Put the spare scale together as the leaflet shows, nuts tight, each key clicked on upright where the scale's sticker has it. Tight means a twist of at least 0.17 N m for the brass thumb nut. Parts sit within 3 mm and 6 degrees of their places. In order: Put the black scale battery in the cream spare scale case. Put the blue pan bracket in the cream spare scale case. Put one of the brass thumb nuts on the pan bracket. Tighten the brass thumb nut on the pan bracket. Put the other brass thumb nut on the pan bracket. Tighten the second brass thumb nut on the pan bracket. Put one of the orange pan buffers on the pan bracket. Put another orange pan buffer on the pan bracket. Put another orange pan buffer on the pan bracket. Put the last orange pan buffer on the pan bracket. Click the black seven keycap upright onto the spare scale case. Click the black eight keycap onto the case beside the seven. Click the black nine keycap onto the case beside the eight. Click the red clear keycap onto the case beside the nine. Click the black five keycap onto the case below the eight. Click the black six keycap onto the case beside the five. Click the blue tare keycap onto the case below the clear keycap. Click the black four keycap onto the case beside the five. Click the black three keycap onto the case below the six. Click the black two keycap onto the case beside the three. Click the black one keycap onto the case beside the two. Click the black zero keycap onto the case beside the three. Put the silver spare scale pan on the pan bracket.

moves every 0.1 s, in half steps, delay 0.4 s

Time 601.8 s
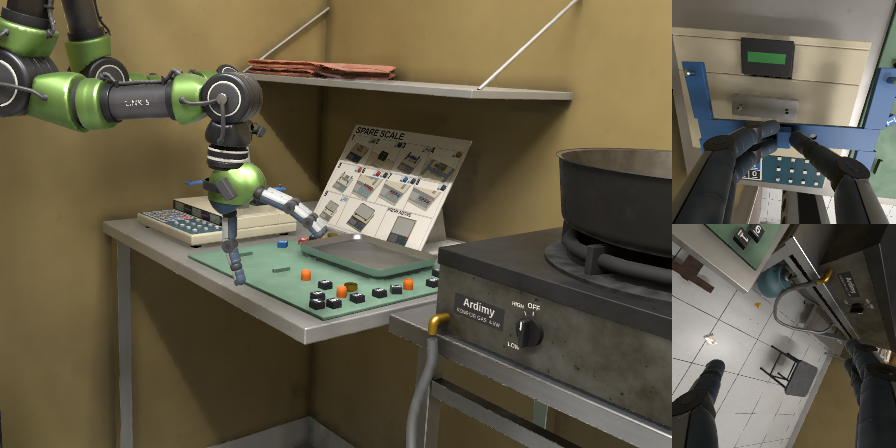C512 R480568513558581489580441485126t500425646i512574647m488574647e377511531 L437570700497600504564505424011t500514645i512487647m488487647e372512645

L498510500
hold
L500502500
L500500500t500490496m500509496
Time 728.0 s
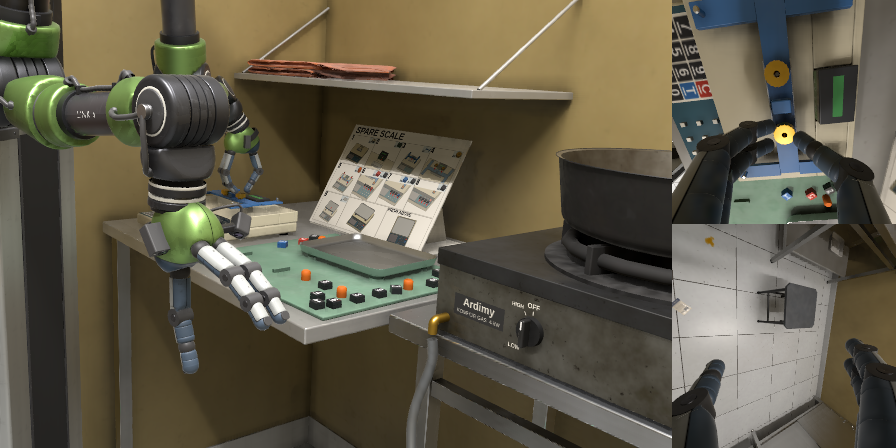C512 R474568426545581462562441448126t500425646i512574647m488574647e394511492 L441576699499600498576502565019t500519646i512482646m488483647e425513603

L500508500502550500500t500495498i500504499m500504499
L500504498500600500500t500493497i500506498m500507498
L498500500500632500500t500491496i500507497m500508497
L498500500502652498500i500506498
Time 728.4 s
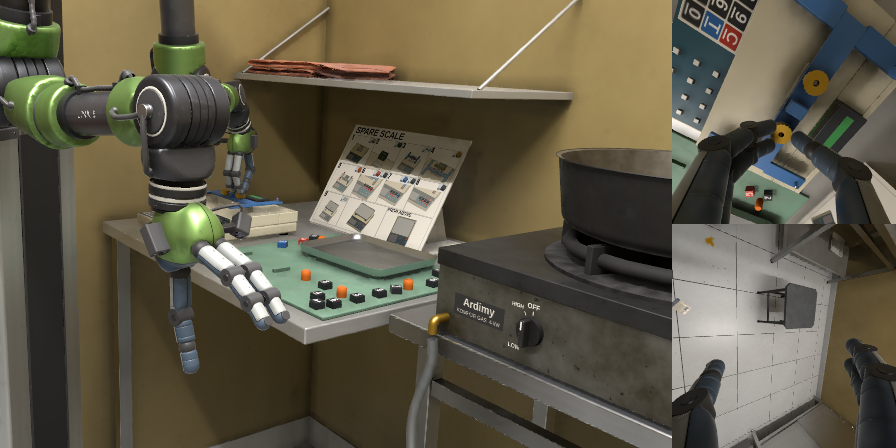C512 R474568426545581462562441448126t500425646i512574647m488574647e394511492 L441577700501600500536500593013t500515645i512484646m488484646e425514598

L498500502502662498500m500506498
L498500502500666496500i500504499
L498500502500666496500
L498498502499652496500t500495499m500505498
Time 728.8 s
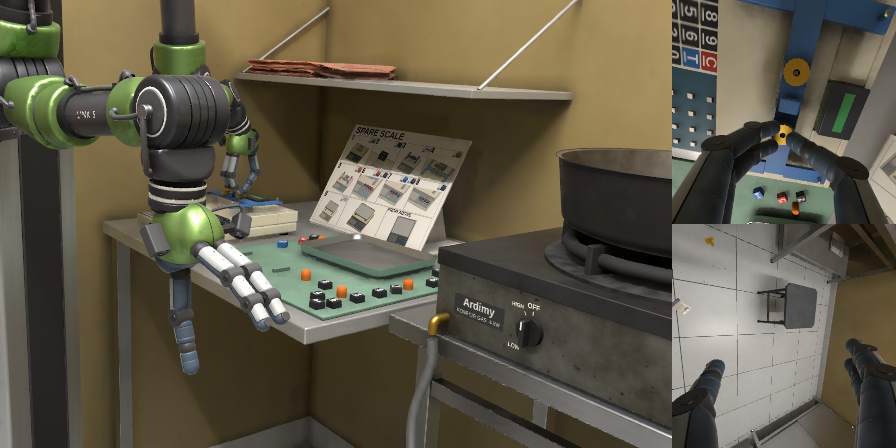C512 R474568426545581462562441448126t500425646i512574647m488574647e394511492 L441577699499600499582501558007t500511643i512487645m488487646e425513604

L498494502499608496500t500499500i500501500m500502499
L498490502498548498500t500504502i500497501m500498501
L498490502500468500500t500507502i500494501m500495501
L500490502500404500500t500507502
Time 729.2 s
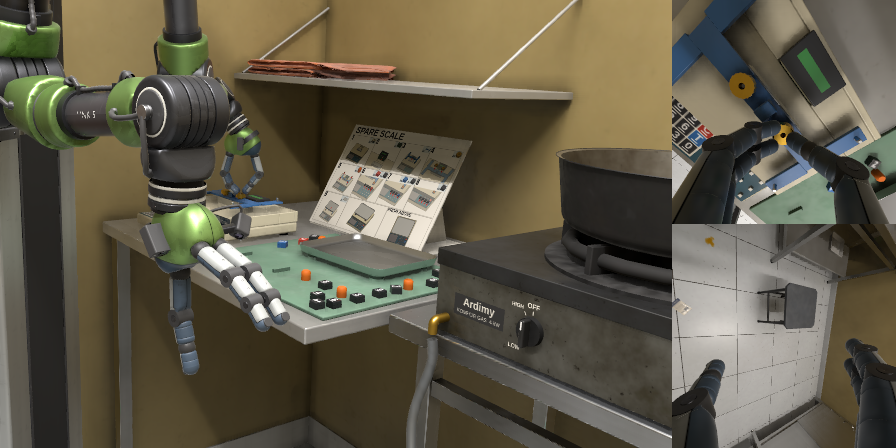C512 R474568425545581462562441448126t500425646i512574647m488574647e394511492 L441577699499600500599501486006t500511643i512488645m488488646e424510614

L498494498500364500500i500496501
L499494496500346498500
L498496498502338498500
L500498500502338498500
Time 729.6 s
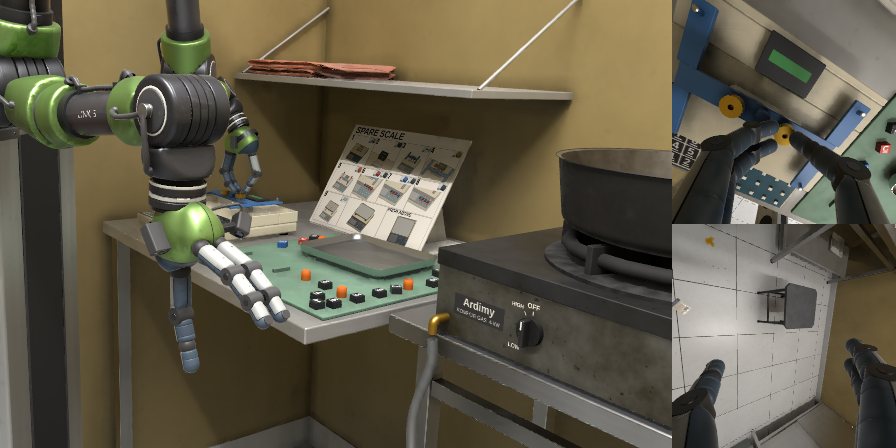C512 R474567426545581462562441448126t500425646i512574647m488574647e394511492 L441576700500600500593500464014t500516645i512485646m488485646e424508621

L500498502504346499500
L502498502504356500500t500497500i500502500m500503500
L501500504504392500500t500497499m500502499
L502504502t500498500m500502500
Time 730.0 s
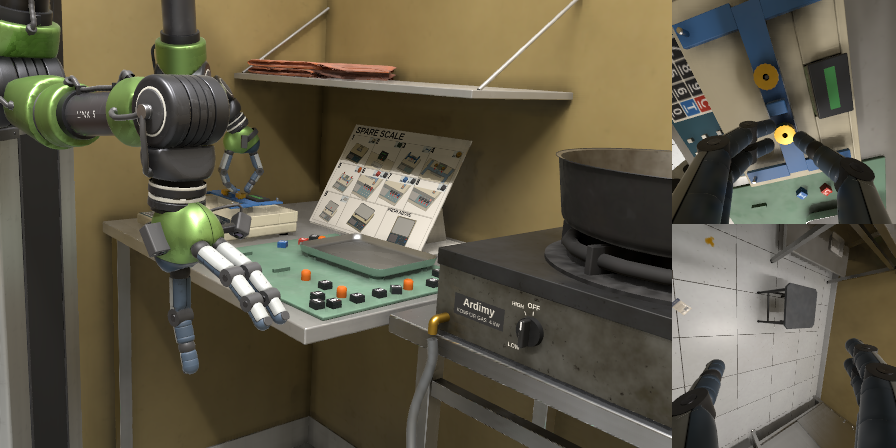C512 R474568426545581462562441448126t500425646i512574647m488574647e394511492 L440576700499600498585501552019t500519646i512482647m488483647e424513605

L500506500504504499500t500497499i500502499m500502499
L500506498502562500500t500495499i500504499m500504499
L500504498502608500500t500495498m500505499
L500502500502636500500t500495498i500504499m500504499
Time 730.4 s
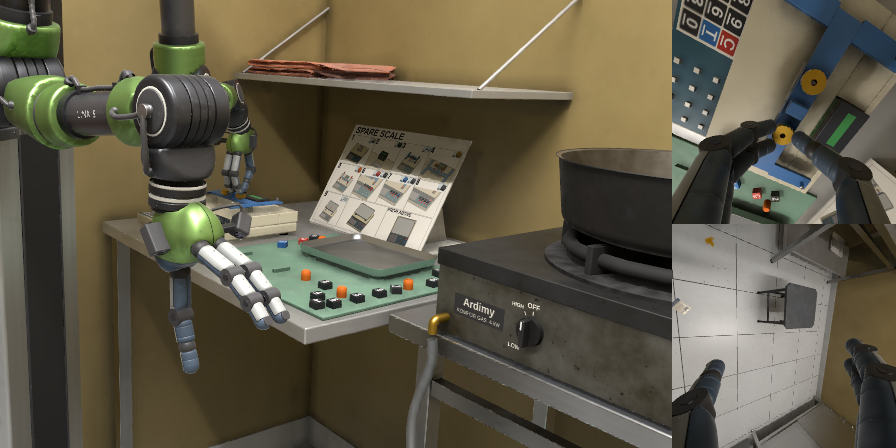C512 R474568426545581462562441448126t500425646i512574647m488574647e394511492 L441576700500600499540501591015t500517645i512484647m488485646e425514599

L502500500500654498500t500495498i500503499m500504499
L500500500500662498500i500503499m500504499
L500500500500666496500t500495499m500505499
L500500500500666496500t500495498i500503499m500505498
